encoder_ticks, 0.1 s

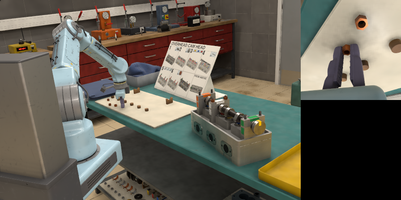R joints -34 59 -38 89 31 56 30, 624 117 24, 0 0 -100, 92 40 0, 12. Torso joints 503. Base. Camera -688 -627 535, 87 39 -32, 38 -92 -9
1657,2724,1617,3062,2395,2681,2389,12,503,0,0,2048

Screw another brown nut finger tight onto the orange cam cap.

1655,2719,1614,3061,2389,2687,2391,0,503,0,0,2048
